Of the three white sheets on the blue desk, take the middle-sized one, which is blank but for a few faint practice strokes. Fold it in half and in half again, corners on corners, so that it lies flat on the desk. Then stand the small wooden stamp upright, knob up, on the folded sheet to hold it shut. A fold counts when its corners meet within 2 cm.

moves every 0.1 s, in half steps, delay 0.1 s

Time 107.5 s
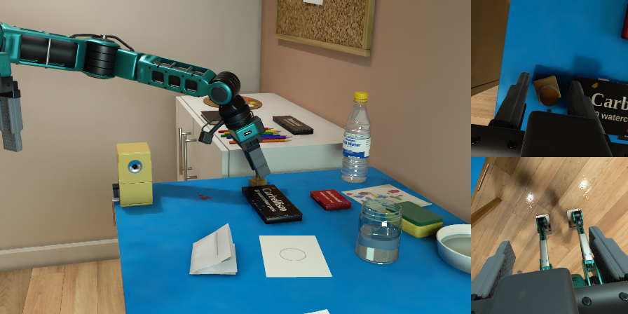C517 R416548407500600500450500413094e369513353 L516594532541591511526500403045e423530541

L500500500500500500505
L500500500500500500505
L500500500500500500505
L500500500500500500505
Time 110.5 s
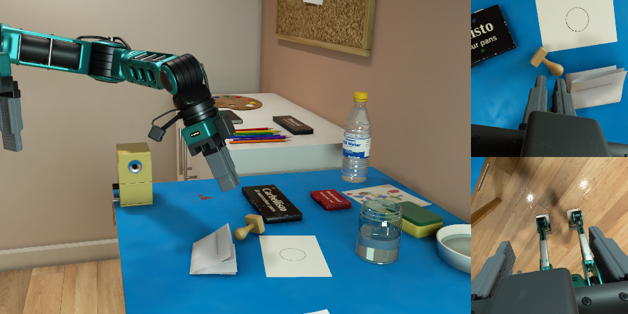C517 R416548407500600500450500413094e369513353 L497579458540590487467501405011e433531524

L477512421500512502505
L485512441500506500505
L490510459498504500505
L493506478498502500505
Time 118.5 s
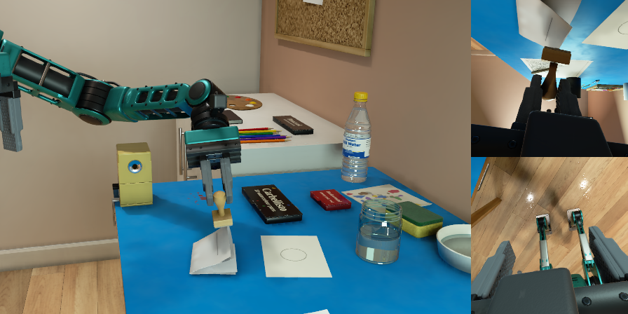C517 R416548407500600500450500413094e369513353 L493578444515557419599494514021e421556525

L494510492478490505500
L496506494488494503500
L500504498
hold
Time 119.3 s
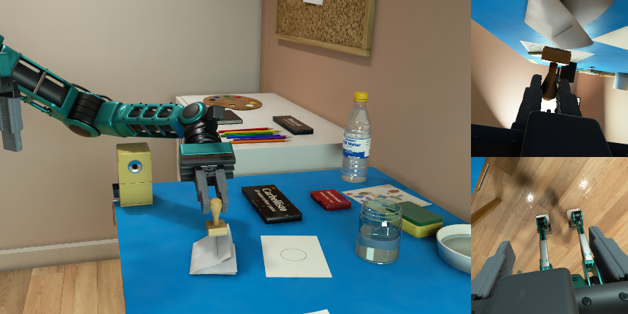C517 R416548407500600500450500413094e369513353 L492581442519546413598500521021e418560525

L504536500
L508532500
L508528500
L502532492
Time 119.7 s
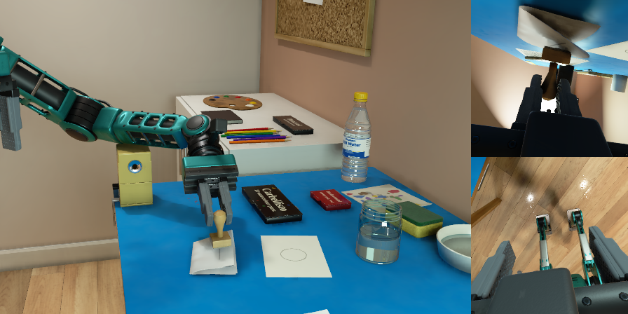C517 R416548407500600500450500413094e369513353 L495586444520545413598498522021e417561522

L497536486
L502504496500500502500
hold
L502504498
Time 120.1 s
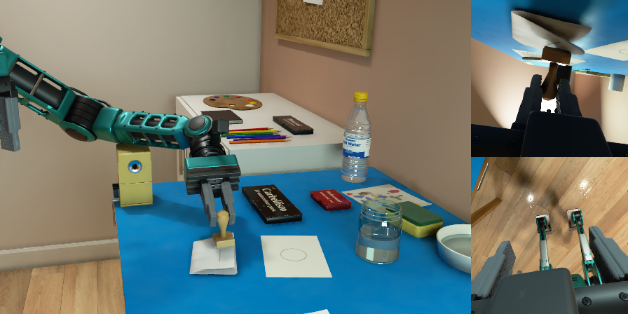C517 R416548406500600500450500413094e369513353 L495586444521545413597498522021e418561522

hold
hold
L504504500
L502504500500500500500e505488510
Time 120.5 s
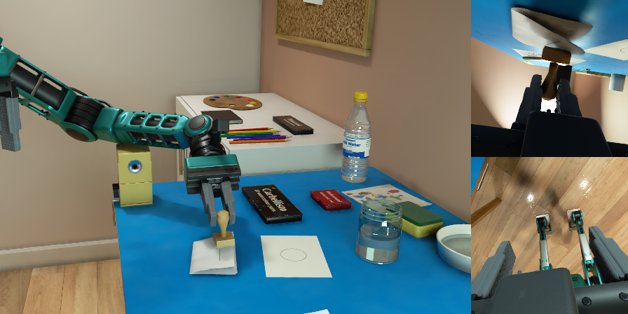C517 R416548406500600500450500413094e369513353 L496586444521545413597498522021e418561522

Le507482516
L500498502
hold
hold
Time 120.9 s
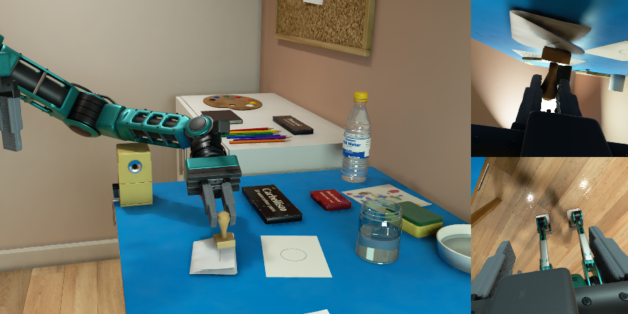C517 R416548407500600500450500413094e369513353 L496586444521545413597498522021e418559524

hold
L500500500
L500500500
Le509480514
Le515464523
Le515462521
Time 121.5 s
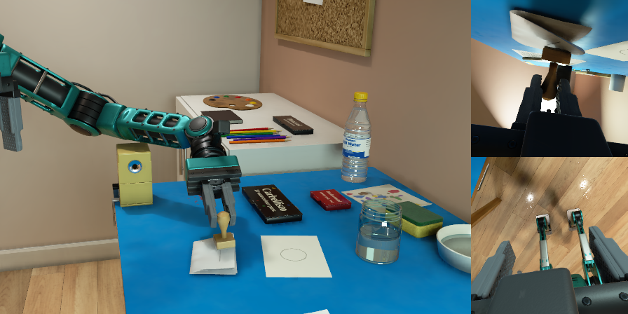C517 R416548407500600500450500413094e369513353 L496586444521545413598498522021e420555527

Le515464517
L500500500e515464513
Le515466509
Le512468507
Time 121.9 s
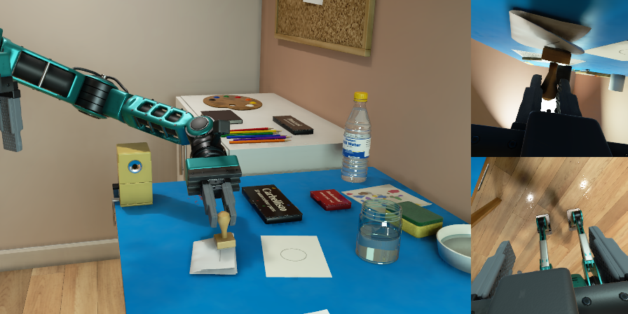C517 R416548407500600500450500413094e369513353 L496586444521545413597498522021e423547530

Le512470505
Le510470505
Le512470503
Le512470501
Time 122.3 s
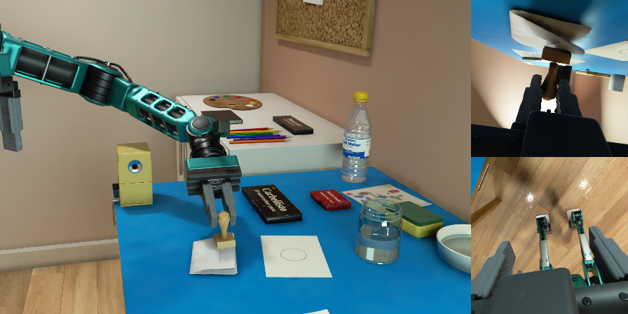C517 R416548407500600500450500413094e369513353 L496586444521545413597498522021e426540531

Le510472499
Le508472500
Le510474497
Le510474495
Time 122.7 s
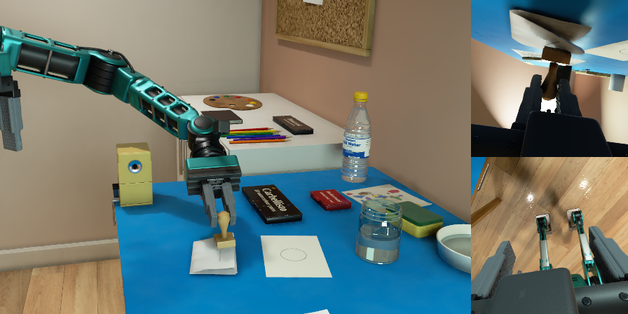C517 R416548407500600500450500413094e369513353 L496586444521545413597498522021e428534531

L500500500
hold
hold
hold
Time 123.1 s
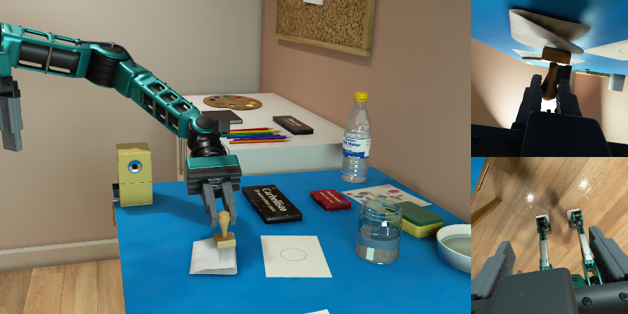C517 R416548407500600500450500413094e369513353 L496586444521545413597498522021e429532530

L494504492500502502500
L489510489500504504500
L494516492
L498518498
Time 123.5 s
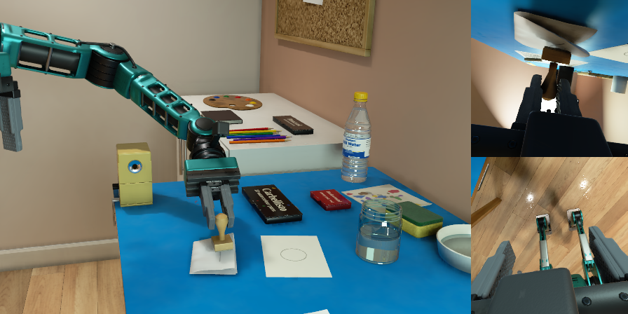C517 R416548407500600500450500413094e369513353 L494588442518545413598500520021e429533529

L500514500
L502512498e498516496
L502510498e494520498
L500506500
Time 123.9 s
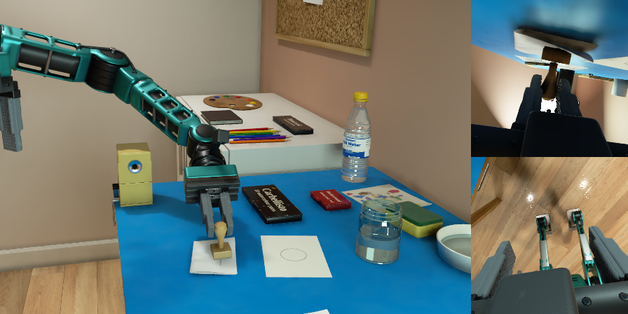C517 R416548406500600500450500413094e369513353 L495591442518545413598500521021e429537528

L498506502
hold
hold
hold
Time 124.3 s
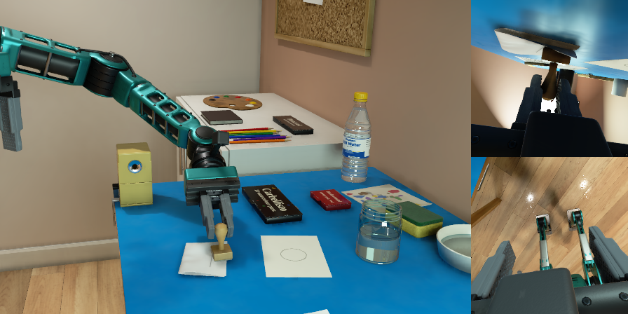C517 R416548407500600500450500413094e369513353 L495591442519545413598499521021e428537528

hold
hold
hold
hold
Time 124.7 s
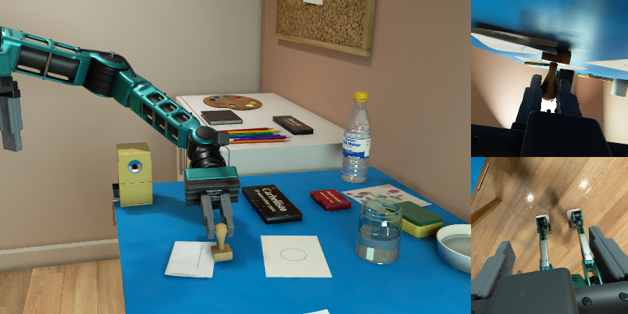C517 R416548407500600500450500413094e369513353 L495591442519545413598499521021e428537528

hold
L498494500
L498484500
L498472500e497492512
L492468500e493496516
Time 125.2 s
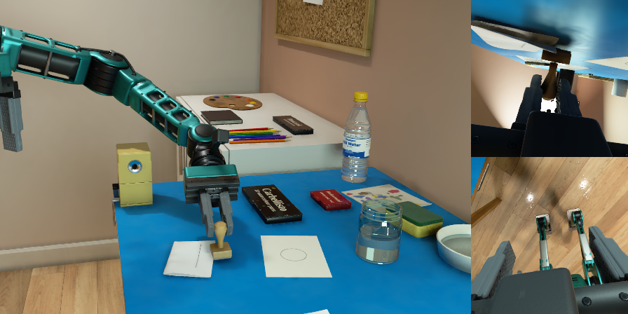C517 R416548407500600500450500413094e369513353 L494588442518546413598500521021e428536530

L490470501e491494519
L488472501e493494516
L484476499e493492516
L482480495e493496514
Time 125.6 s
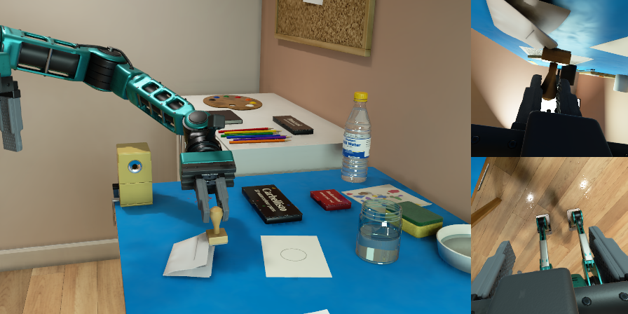C517 R416548407500600500450500413094e369513353 L492582442519546413598500521021e426534534

L480490493
L480500493
L488502495
hold
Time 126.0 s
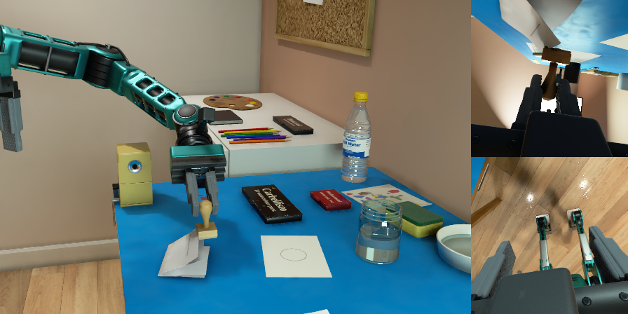C517 R416548407500600500450500413094e369513353 L488580441519545413598500521021e425534536

hold
L500500500
hold
L500496500
L500486500
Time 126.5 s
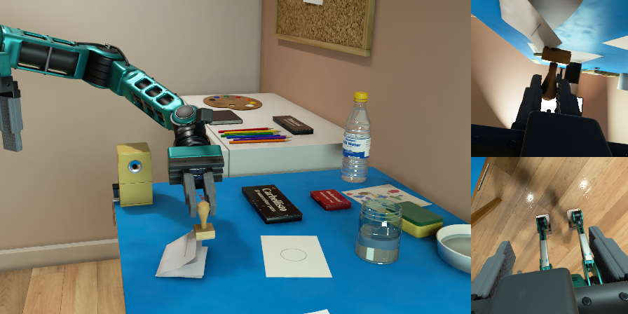C517 R416548407500600500450500413094e369513353 L487580441518545413598500520021e425534536

L500480500
L498478500
L494482498500504500500
L486488497500512500500
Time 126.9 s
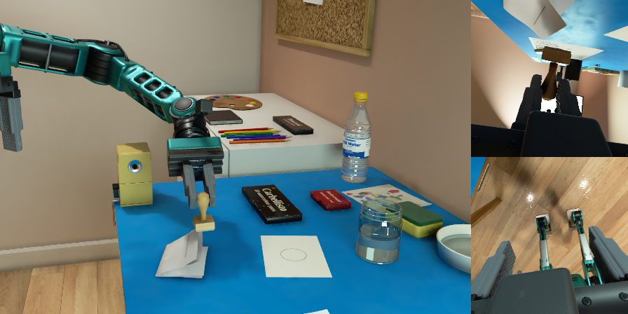C517 R416548407500600500450500413094e369513353 L487576441517546413598500519021e425532537

L478494495500520500500
L472504496500524500500
L472510496500524500500
L476514495500520502500
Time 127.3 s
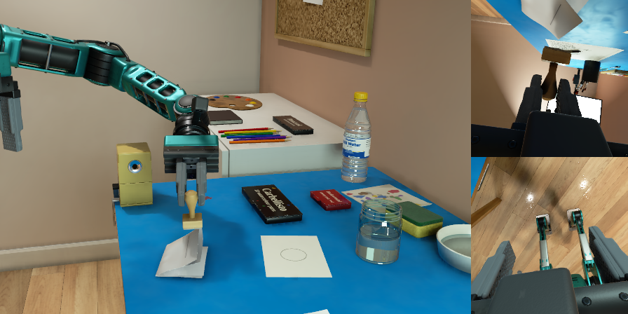C517 R416548407500600500450500413094e369513353 L481576440503546411600499503021e426533536

L482514497498514502500
hold
L498500500500502500500
hold
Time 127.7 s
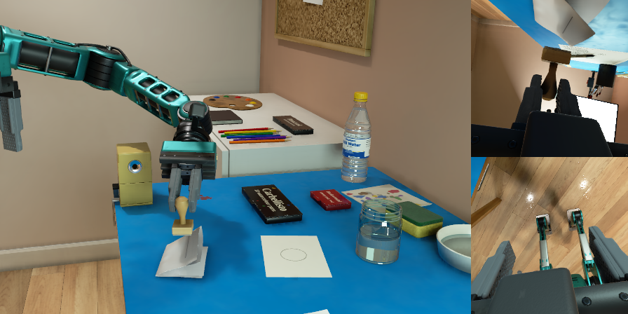C517 R416548407500600500450500413094e369513353 L479578439496545411600500496021e426535534

hold
L502514500
L504526500
L506528500
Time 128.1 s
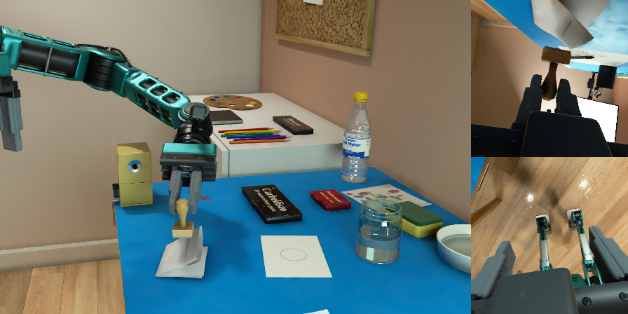C517 R416548407500600500450500413094e369513353 L479581439496545411600500496021e426536533

L508526500
L510524499
L508522500
L506520500
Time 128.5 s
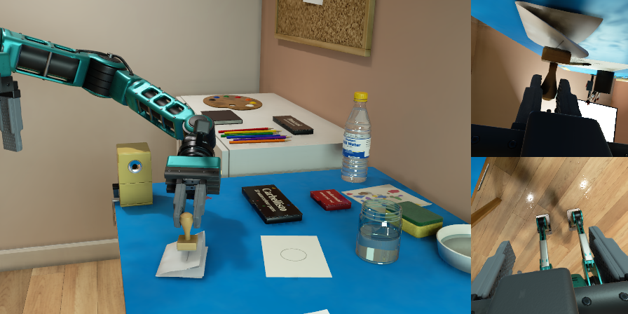C517 R416548407500600500450500413094e369513353 L481586439496545411600500496021e427539530

L506518500
L506516500
L504514500
L502510500
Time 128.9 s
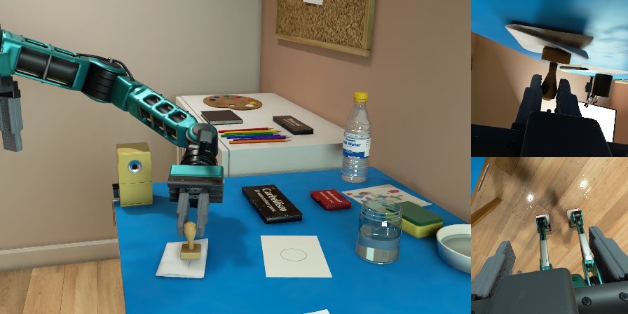C517 R416548407500600500450500413094e369513353 L482590439496545411600500496021e427541528

L500508500
L500506500e496508498
Le494510500
hold
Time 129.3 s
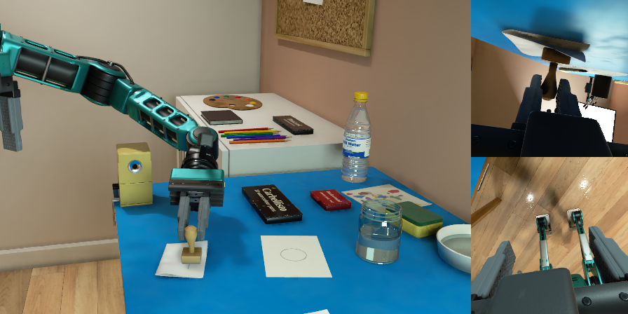C517 R416548407500600500450500413094e369513353 L482591439497545411600500496021e427543528

hold
L500504500502500500500
hold
hold
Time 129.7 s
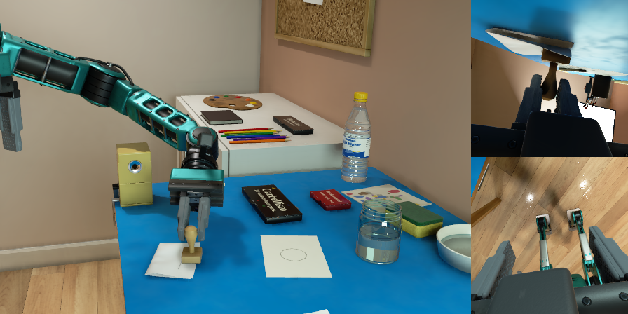C517 R416548407500600500450500413094e369513353 L482591439497545411600500496021e427543528

hold
hold
L500496500
L502490500
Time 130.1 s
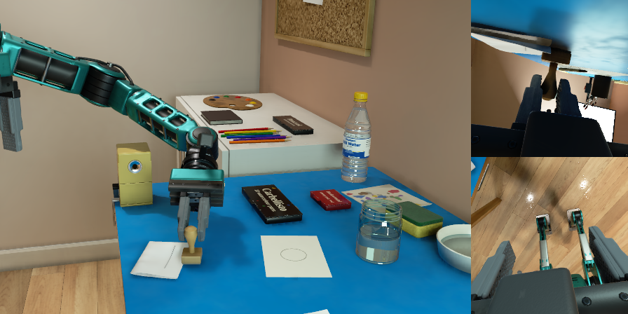C517 R416548407500600500450500413094e369513353 L482591439497545411600500496021e427543528

L510488499
L518492499
L524496499
L528498498
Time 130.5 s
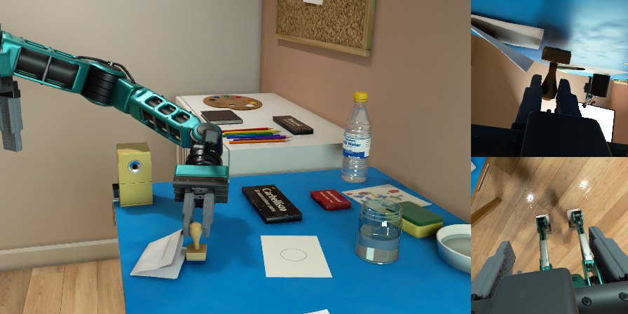C517 R416548407500600500450500413094e369513353 L486589439496546411600500496021e428542525

L528498498
L526498499
L522492499
L514486499
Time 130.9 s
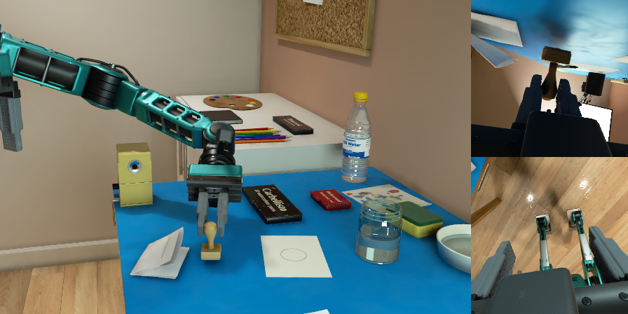C517 R416548407500600500450500413094e369513353 L491588439496545411600500496021e430543520

L508478502
L502468500
L498464500
L498464500
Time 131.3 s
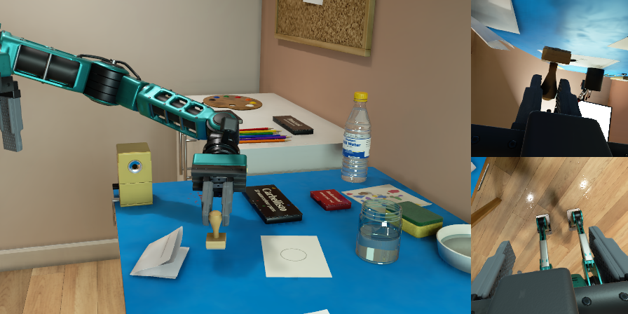C517 R416548407500600500450500413094e369513353 L492582439497546411600500496021e431540521

L498468500
L496474500
L496484500
hold
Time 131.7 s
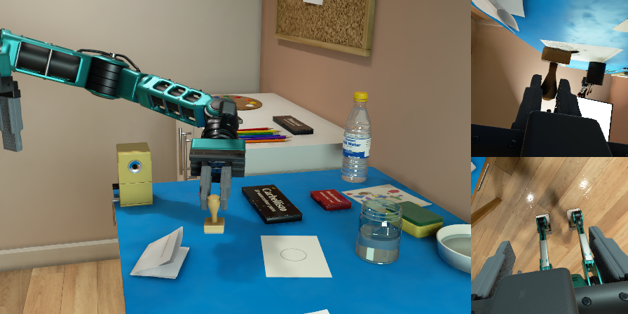C517 R416548407500600500450500413094e369513353 L491576439497546411600500496021e431538524

hold
hold
L484500501500502500500
L464500502500504500500
L448500503500508500500
